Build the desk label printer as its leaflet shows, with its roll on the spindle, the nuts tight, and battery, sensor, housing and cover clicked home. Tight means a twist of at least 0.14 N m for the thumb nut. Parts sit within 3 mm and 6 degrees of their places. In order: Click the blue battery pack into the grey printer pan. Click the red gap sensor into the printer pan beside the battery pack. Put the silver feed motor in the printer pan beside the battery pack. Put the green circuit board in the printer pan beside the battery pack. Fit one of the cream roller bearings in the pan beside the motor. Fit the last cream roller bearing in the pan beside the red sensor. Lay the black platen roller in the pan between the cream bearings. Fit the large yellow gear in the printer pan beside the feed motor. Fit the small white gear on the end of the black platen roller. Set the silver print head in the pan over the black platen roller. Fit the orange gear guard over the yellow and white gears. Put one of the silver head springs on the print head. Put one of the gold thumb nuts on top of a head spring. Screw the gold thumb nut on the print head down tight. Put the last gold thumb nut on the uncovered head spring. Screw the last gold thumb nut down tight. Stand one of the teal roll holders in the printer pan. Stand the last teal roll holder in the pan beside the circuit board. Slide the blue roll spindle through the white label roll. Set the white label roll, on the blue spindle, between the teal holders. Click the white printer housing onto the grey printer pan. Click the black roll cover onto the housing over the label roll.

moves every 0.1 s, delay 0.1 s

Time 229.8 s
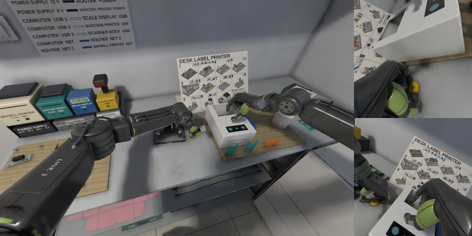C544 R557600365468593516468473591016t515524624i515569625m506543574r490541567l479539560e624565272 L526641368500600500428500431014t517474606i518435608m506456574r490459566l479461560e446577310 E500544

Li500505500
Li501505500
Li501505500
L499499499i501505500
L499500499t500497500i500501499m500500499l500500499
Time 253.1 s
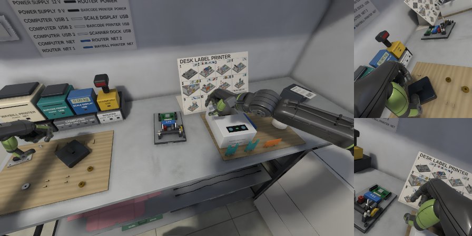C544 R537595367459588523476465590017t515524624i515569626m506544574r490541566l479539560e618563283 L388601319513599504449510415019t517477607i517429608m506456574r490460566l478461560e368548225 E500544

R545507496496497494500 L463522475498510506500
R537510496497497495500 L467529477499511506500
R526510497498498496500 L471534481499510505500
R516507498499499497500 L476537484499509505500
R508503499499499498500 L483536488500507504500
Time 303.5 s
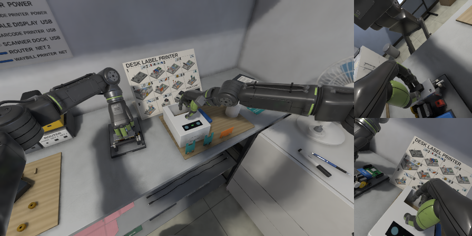C544 R508601367466594508446474580018t515524624i515570625m506544574r490540566l479539560e599545300 L446615347501600502461498592009t516466624i523443625m505442625r490457556l478458551e409560303 E500544

L499502499500501497500
L499503499
L500504499501500499500
L500504499
L500504499500500499500
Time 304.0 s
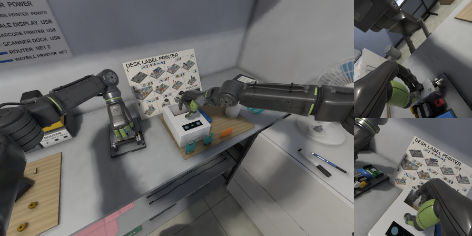C544 R508600367466594508446474580018t515524624i515570625m506544574r490540566l479539560e599545300 L446617347505600503462499593008t516466624i523442625m505443625r490457556l478458551e409561303 E500544

L500503499
L500501499t503479492m500509496
L500500499
hold
hold
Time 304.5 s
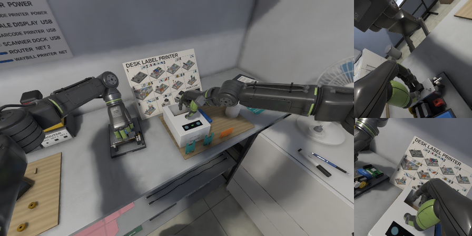C544 R508601367466594508446474580018t515524624i515570625m506544574r490540566l479539560e599545300 L446619347506600503463500593008t516466624i523442625m505442625r490457556l478458551e409562303 E500544

hold
L500500499500499499500
L500502499
L500503499500500499500
L500503499
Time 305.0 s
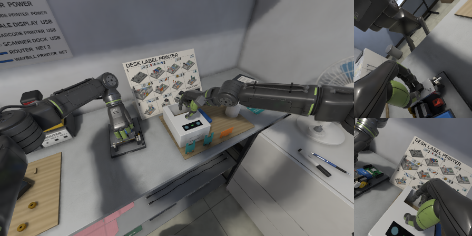C544 R508601367466594508446474580018t515524624i515570625m506544574r490540566l479539560e599545300 L446620347507600502462500592008t515466624i523442625m505442625r490457556l478458551e409563303 E500544

L500503499500500499500t502479492i499511496
L500503499
hold
L500499499
hold
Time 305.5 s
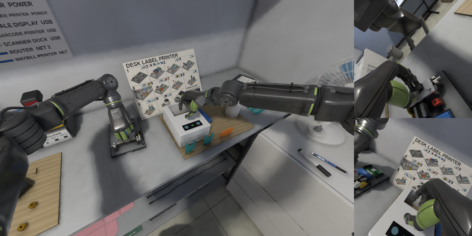C544 R508600367466594508446473580018t515524624i515570625m506544574r490540566l479539560e599546300 L446621347509600502462501593008t515466624i523442625m505442625r490457556l478458551e409564303 E500544

hold
hold
hold
hold
R506496499500501499500t500488500i500511500 Lt501488496i499506498m500505498
R513492499500502498500t500485500i500514500 Lt500499500i500501500m500501500
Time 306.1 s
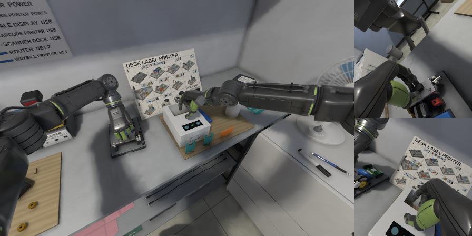C544 R508601367466594508446474580018t515524624i515570625m506544574r490540566l479539560e599546300 L446621347508600502462501593008t515466624i524442625m506442625r490457556l478458551e409564303 E500544

R524488498500502496500 L501497499t500502500i500498500m500498500
R534487498500503494500t500494500 L501495499t500504500i500496500m500496500
R544487498500504494500i500502500 L501491499t500505500i500493500m500494500r500501502l500501501
R550489498500504494500e523493479 L500486498t500504500m500495500r500502504l500501504
R553494499500504493500e521494479 L500481498t500502500i500497500r500503505l500501503
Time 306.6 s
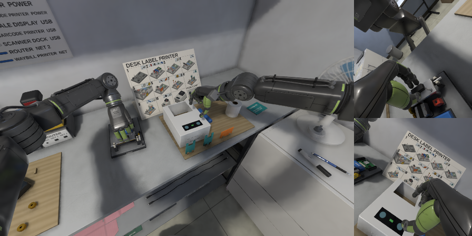C544 R524595367474596510448478583039t515510624i515584625m506544574r490540566l479539560e607542293 L446619347508600502462501593017t515470624i524438626m506438626r490457556l478459551e409563303 E500544

R553501498499503493500e519501481 L501478499499498500500r500501506l501501505
R551510498499503493500e518506482 L501479499499495500500t500499500m501500500l501500503
R547518499499503494500e514506485 L501481499499492501500r500499504l500500503
R541528499499503494500e511510488 L502486499498488501500r500500502l500500502
R534534499500503494500e508513492 L502490499497484501500r500500502
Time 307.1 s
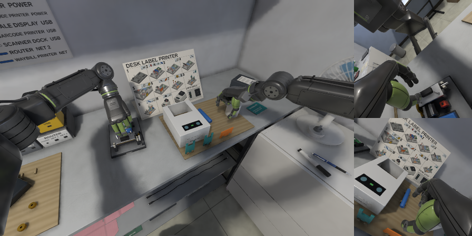C544 R550597367485598510451484586039t515509624i515584625m506544574r490540566l479539560e618542282 L446610347508600502457502590022t515472624i524435626m506435626r490459563l478460557e407559303 E500544

R524535498500503495500e504512497 L502492499498482500500r500501501l501500501
R515531498500502497500e500511502 L503493499498482500500t500505500i500496500m500496500r500501501l501500501
R509523499500501498500e499507502 L503495498497482500500
R504514499 L503496498497482500500t500504500l500501501
R500505499 L503496499497482500500
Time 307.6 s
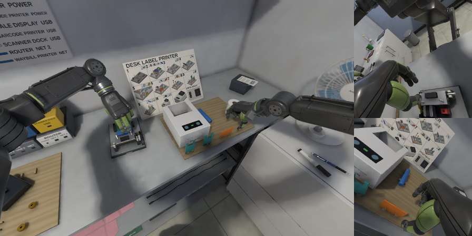C544 R565616367494599510454488588039t515509624i515584625m506544574r490540566l479539560e620548280 L448605347506600499429505570027t515474625i524432626m507432626r490460566l479460559e402558300 E500544

L503495499497482500500
L504496499497481500500
L504497499498481499500e488497491
L504497499498482499500e489498491
L504497498497482499500e489500490
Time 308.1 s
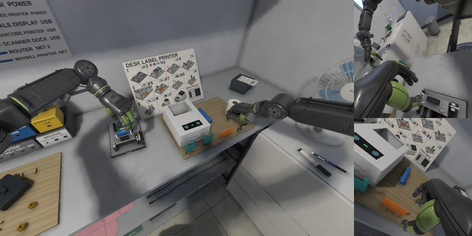C544 R565617367494599510454488588039t515509624i515584625m506544574r490540566l479539560e620548280 L450603347507600496409508541030t515476625i524431626m507431626r490460566l478461559e396558295 E500544

L504497498497482498500
L504498499498482498500
L505497499498482498500
L505498498498481498500
L504498499498481498500
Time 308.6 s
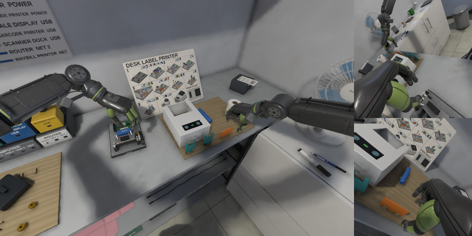C544 R565618367494599510454488588039t515509624i515584625m506544574r490540566l479539560e620548281 L453602347511599494401512507030t515476625i524431626m507431626r490460566l478461559e389558289 E500544

L504498499498482498500
L505498498498482498500
L505498498499482498500
L504499498499482498500e492495490
L504499499499482497500e491494488
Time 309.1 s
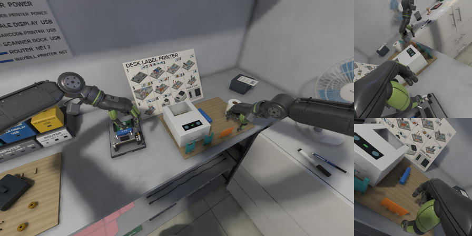C544 R565618367494599510454488588039t515509624i515584625m506544574r490540566l479539560e620548281 L456602346517598495405514471030t515476625i524431626m507431626r490460566l478461559e384558282 E500544

L504498499499482497500
L505499498499482497500
L505499498499481497500
L504499498499481497500
L504499498500482498500
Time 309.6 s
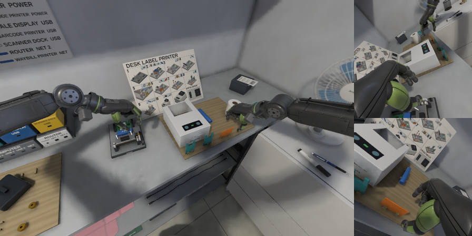C544 R565618367494599510454488588039t515509624i515584625m506544574r490540566l479539560e620549281 L459602346523597500422518440030t515476625i524431626m507431626r490460566l478461559e379556277 E500544

L504500498500482498500
L504500498500481497500
L504499498500481497500
L504499498500481497500
L504500498501481497500
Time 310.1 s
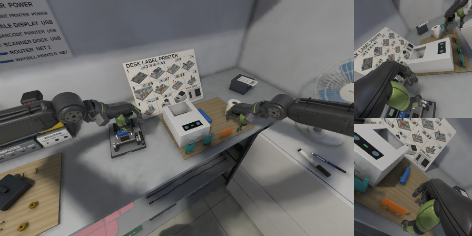C544 R565618367494599510454488588039t515509624i515584625m506544574r490540566l479539560e620549281 L461602346526596508448521417030t515476625i524431626m507431626r490460566l478461559e378554274 E500544

L504500498501482497500
L503500498501482497500
L503500498501483497500
L503500498501486498500
L501499499501490498500e504501506
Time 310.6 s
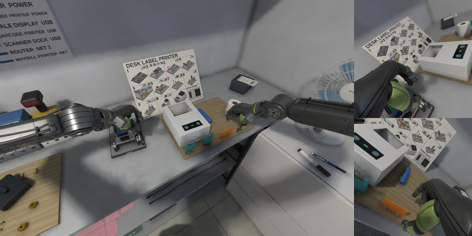C544 R565618367494599510454488588039t515509624i515584625m506544574r490540566l479539560e620549281 L463603346527595518480524405030t515476625i524431626m507431626r490460566l478461559e379558275 E500544

L500499499501494499500
L500499498500497500500
L501499499500499500500
L500499499
hold
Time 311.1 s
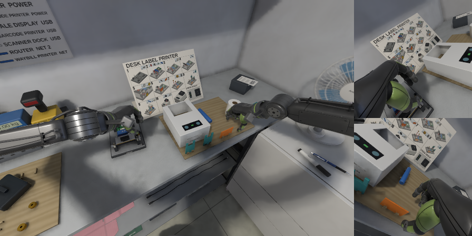C544 R565618367494599510454488588039t515509624i515584625m506544574r490540566l479539560e620548281 L464602346526594522491525404030t515476625i524431626m507431626r490460566l478461559e380559277 E500544

hold
hold
L499500499
R499499499
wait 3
Rt500499500i500501500m500500501
Rt500495501i502507501m499501512
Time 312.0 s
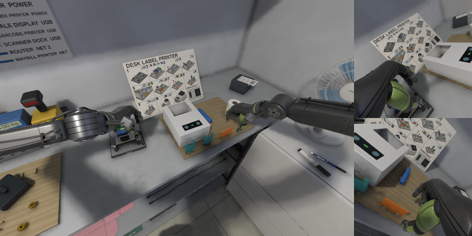C544 R565618367494599510454488588039t515509624i515584625m506544574r490540566l479539560e620548281 L464603346526594522491525404030t515476625i524431626m507431626r490460566l478461559e380559277 E500544

Rt500487501i505514501m499509532
Rt500482500i506515500m499537547
Rt500484498i507514498m501559537
Ri504508498m501546518
Rm501528502
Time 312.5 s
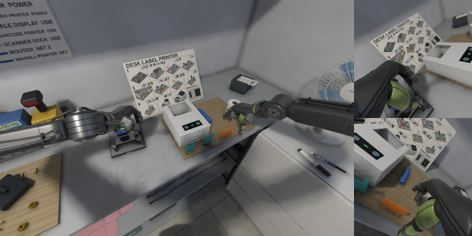C544 R565618367494599510454488588091t515490624i522603625m506588625r490540566l479539560e620548281 L464603346526594522491525404030t515476625i524431626m507431626r490460566l478461559e380559277 E500544

Rm500511500
Rm500507500
Rt500511501i500488501m500488500
R499499498m500489500
Rt500515501i500487500m500489500
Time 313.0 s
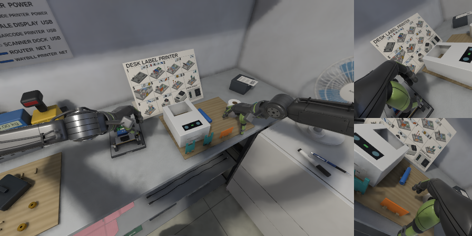C544 R565618367494599510454488588096t515490624i523603625m506603626r490540566l479539560e620548281 L464603346526594522491525404030t515476625i524431626m507431626r490460566l478461559e380559277 E500544

R499500499t500512500i500490500m500488500
R499500499t500513500i500488500m500488500
R499500499t500513500i500488500m500488500
R499501499500501499500t500512500i500489500m500488500
R499504499t500510500i500488500m500488500
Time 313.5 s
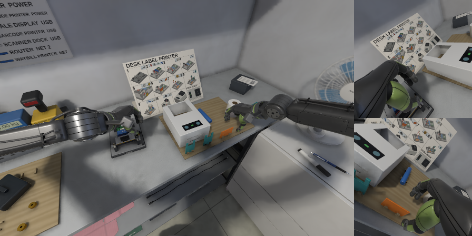C544 R565618367494599510454488588052t515513624i523580625m506581626r490540566l479539560e619549281 L464603346526594522491525404030t515476625i524431626m507431626r490460566l478461559e380559277 E500544

R499508498t500509500i500488500m500488500
R499512498t500509500i500488500m500487500
R500513499t500510500i500494500m500494500
R500510499t500509500i500494500m500494500
R500504499t500504499i500496499m500497499l500500499
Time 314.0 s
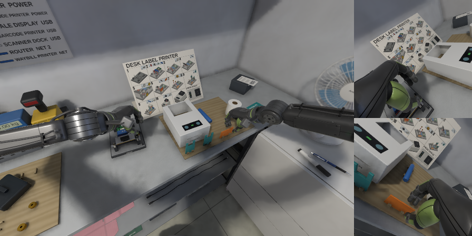C544 R564624367495599510455489589023t515526625i523565626m506564626r490540566l479539560e619551282 L464603346526594522491525404030t515476625i524431626m507431626r490460566l478461559e380559277 E500544

R500501499t500503500i500497500
Rt500506498i500496499m500496498r500500499
Rt500501500i501500500m500500501r499500500
Rt500505498i500497499m500497499r500500499
Rt500501501i500497501m500497501r500500501l500500501
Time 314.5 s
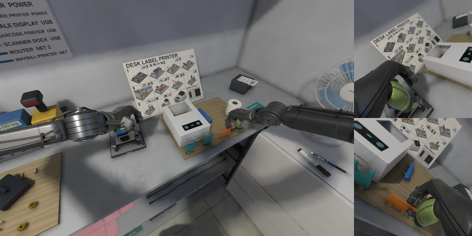C544 R564625367495599510455489589011t515534623i524560625m506560625r490540566l479539559e619552283 L464603346526594522491525404030t515476625i524431626m507431626r490460566l478461559e380559277 E500544

Rm500495500
Rt500501501i500496500
Rt500503500i500494499m500495500
Rt500504500i500494500m500495500
Rt500504500i500496500
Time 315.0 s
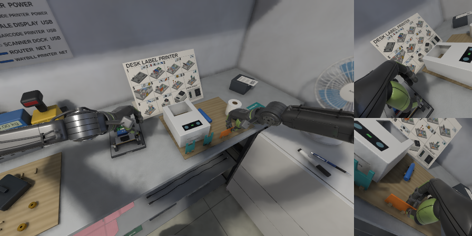C544 R564625367495599510455489589003t515537624i524554625m506555625r490540567l479539560e619552283 L464603346526594522491525404030t515476625i524431626m507431626r490460566l478461559e380559277 E500544

Rt500504499i499499499m500499499r500500499l500500499
Rt501512495i498496497m500496497r500500497l500500498
Rt502520492i498492496m499492495l501500497
Rt502519492i498490496m499491495r500500497
Ri498489496m499490495r500500497l501501497
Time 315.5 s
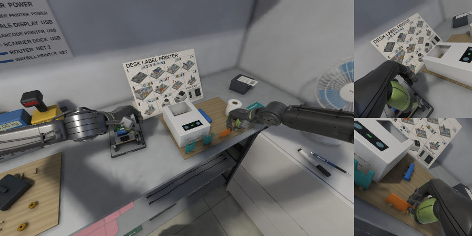C544 R564625367495599510455489589000t515540624i524553625m506553625r490540564l479539558e619552283 L464603346526594522491525404030t515476625i524431626m507431626r490460566l478461559e380559277 E500544

Rr500500497
Rr500500497l500500498
Rt502519492r500500497l500500498
R500498499
R500494499r500501497l500501498
R499488499500499500500
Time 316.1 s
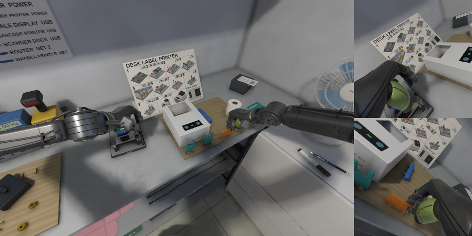C544 R565625367495599510455489589000t515540624i524552625m506552625r490540559l479540554e619552283 L464603346526594522491525404030t515476625i524431626m507431626r490460566l478461559e380559277 E500544

R497477499500496500500
R496468499500493500500r499501499l500501499
R493463500500489500500
R491463500500485500500
R488468500500483500500r500501499l500501499
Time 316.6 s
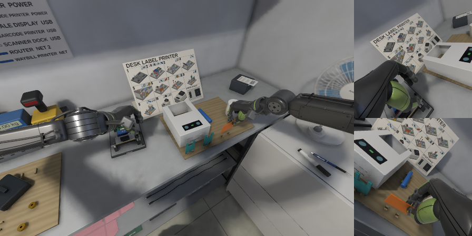C544 R563612367494599510446489583000t515540624i524552625m506552625r490541557l478541552e620548281 L464603346526594522491525404030t515476625i524431626m507431626r490460566l478461559e380559277 E500544

R486474499500482500500
R485481499500482500500
R484486500500482500500
R484490500500482500500e488502514
R484493499500482500500e486502516
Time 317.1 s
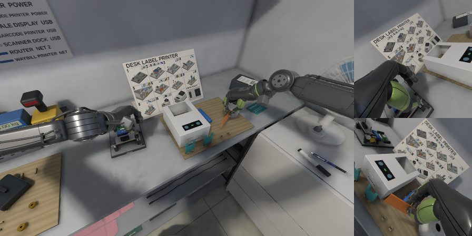C544 R556600367492599508424489564000t515540624i524552625m506552625r490542556l478542551e616548285 L464603346526594522491525404030t515476625i524431626m507431626r490460566l478461559e380559277 E500544

R484496499500482500500e485505516
R484498499500483500500e485507515 L500499499
R485499499500483500500e484507515
R487499500500482500500e482505515
R489500500500483500500e482505514
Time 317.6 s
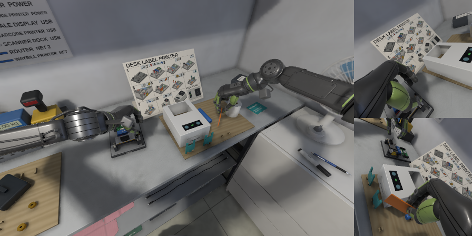C544 R546598367490599505406489531000t515540624i524552625m506552625r490542556l478542551e609550293 L464603346526594522491525404030t515476625i524431626m507431626r490460566l478461559e380559277 E500544

R490499499500485500500e482504514
R493499499500489500500e486502510
R497499499500493500500t503518493i496489495r500501500
R499499499
R500500499500499500500
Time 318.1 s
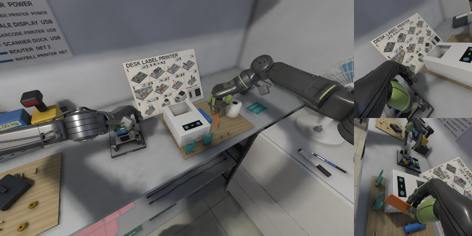C544 R542598367489599502401489508000t515540624i524552625m506552625r490542556l478542551e601552299 L464603346526594522491525404030t515476625i524431626m507431626r490460566l478461559e380559277 E500544

hold
hold
B500500501
B500501508
B499504521
B498506535
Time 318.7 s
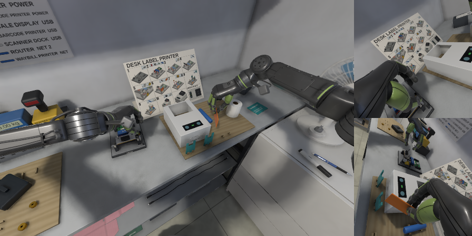C544 R542598367489599502401489506000t515539624i523552625m506552625r490543556l478542551e601552299 L464603346526594522491525404030t515476625i524431626m507431626r490460566l478461559e380559277 E500544

B497508548
B497510559
Rm499492496 B497511567
B497512570
B496512571
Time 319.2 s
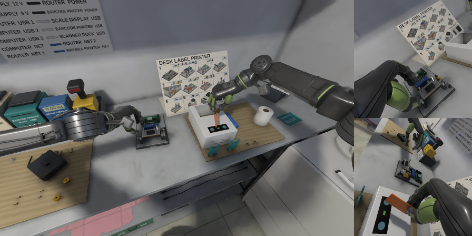C544 R542598367489599502401489506000t515539624i523552625m506552625r490543556l478542551e598552302 L464603346526594522491525404030t515476625i524431626m507431626r490460566l478461559e378559273 E500544

B496512568
R500498498501500500500 B497510563
B497509554
R502499499 B498507542
B499505528
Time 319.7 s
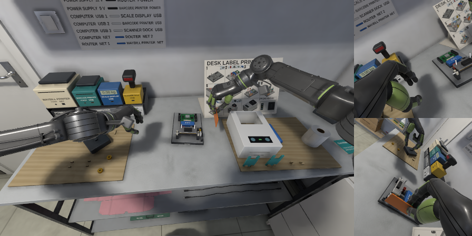C544 R542598367489599502401489506000t515539624i523552625m505552625r490543556l478542551e602552299 L464603346527594522491525404030t515476625i524431626m507431626r490460566l478461559e380559277 E500544

B499502514
hold
hold
hold
hold
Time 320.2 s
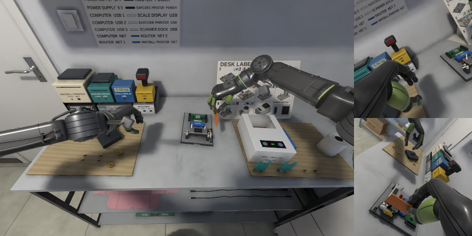C544 R542598367489599502401489506000t515539624i523552625m505552625r490543556l478542551e601552299 L464603346526594522491525404030t515476625i524431626m507431626r490460566l478461559e380559277 E500544

hold
R500505499t502518493
R501512498
R502522498
R503529498500501500500
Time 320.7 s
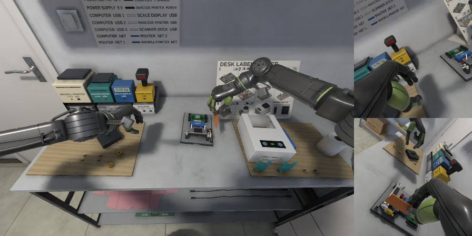C544 R542600367489599502401489506000t515539624i523552625m505552625r490543556l478542551e601553299 L464603346526594522491525404030t515476625i524431626m507431626r490460566l478461559e380559277 E500544

R503532498
R502530498
R501522498e497510501
R501513499e498504500
R500505499
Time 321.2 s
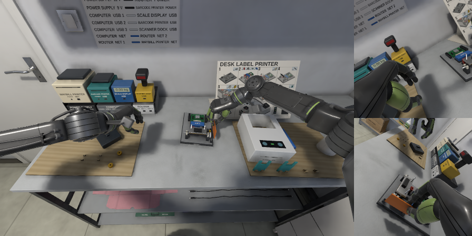C544 R543617367489599502401489507000t514539624i523552625m505552625r490543556l478542551e601561299 L464603346526594522491525404030t515476625i524431626m507431626r490460566l478461559e380559277 E500544

hold
hold
hold
hold
R499500499500501501500
R498501499500502501500
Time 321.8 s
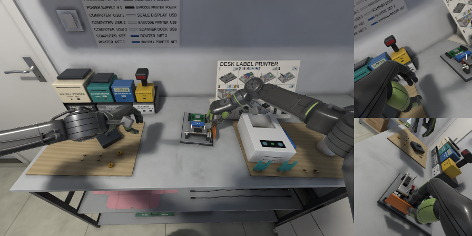C544 R543618367489599502401489507000t514539624i523552625m505552625r490543556l478542551e601561299 L464603346526594522491525404030t515476625i524431626m507431626r490460566l478461559e380559277 E500544

R497502499500503502500
R497502499500503502500
R498503499
R498503499500501501500
R499503499
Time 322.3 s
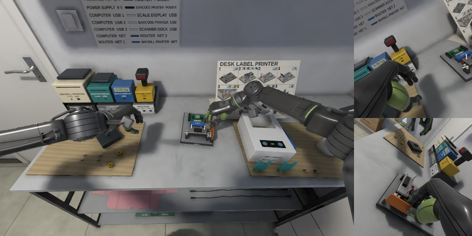C544 R541620367486599503402486511000t514539624i523552625m505552625r490543556l478542551e601563298 L464603346526594522491525404030t515476625i524431626m507431626r490460566l478461559e380559277 E500544

R500504499
R500504499
R500504499
R500504499
R500504499
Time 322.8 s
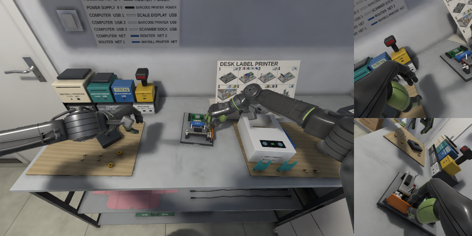C544 R541622367486599502402486512000t514539624i523552625m505552625r490543556l478542551e601565298 L464603346526594522491525404030t515476625i524431626m507431626r490460566l478461559e380559277 E500544

R500503499
R500499499
hold
Rt501518492
hold
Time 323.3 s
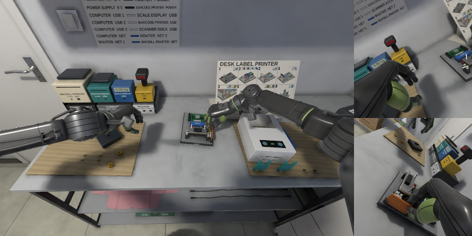C544 R541623367486599502402486512000t514539624i523552625m505552625r490543556l478542551e601565298 L464603346526594522491525404030t515476625i524431626m507431626r490460566l478461559e380559277 E500544

hold
hold
Rt501517493i498490495m500493496 L499499499
Rt501508497i499495498m500496498 L495497501500498500500
R500498499t500499500i500501500m500501500 L490495502499495500500t500505500i500495500m500495500
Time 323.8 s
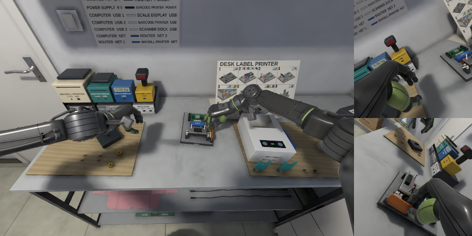C544 R541623367486599503402486512000t514539623i522552625m505552625r490543556l478542551e601565298 L464603346526594522491525404030t515476625i524431626m507431626r490460566l478461559e380559277 E500544

R501495499t500498500i500502500m500502500 L480493506498491500500t500515500i500485500m500485500
R501489498500501500500t500497500i500503500m500503500 L471491509498488500500
R503480498499503500500 L461490512498486500500
R505471497499506501500i500502500m500502500 L454490514497485501500
R510464495499511502500t500489500i500514500m500513500r500499504l500500502 L451491515497484501500
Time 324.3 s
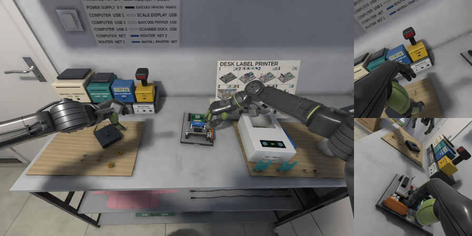C544 R542617367486599502402486515005t514536623i522555625m505555625r490543556l478542551e602563297 L447599351521595524512522403058t515490625i524416626m507416626r490460566l478461559e377557272 E500544

R514461493498514502500i501514500m501513500l501498505e522478484 L450492516497485500500e494493489
R518464491497516502500t501491500m501511500r500497504l501497505 L450493516498486500500e494492490
R521469490497518503500t501496500r500499505l501498505 L449494516498486500500
R523475489498518503500t501499501r500499505l500500503 L450496516498487500500
R525481489498518503500r500500504l500500502 L449497517498487499500
